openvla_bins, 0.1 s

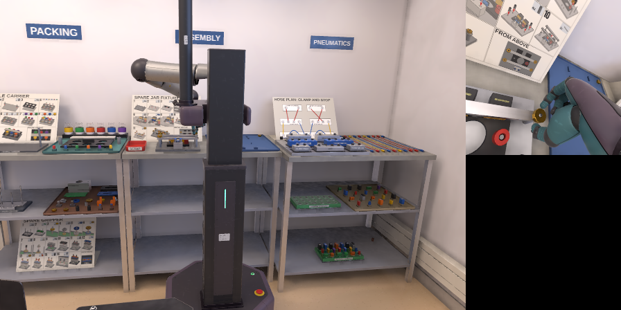R -213 -132 2002, -2 97 24, 21 -23 95, 18, tips 15 23 124, 16 69 125, 6 43 74, -10 40 66, -22 39 59. Base. Camera 472, 3 -97 -25

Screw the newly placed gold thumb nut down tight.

129 128 128 129 100 120 59 128 128 128 128 128 128 128 128 128 128 128 128 128 128 128 128 128 128
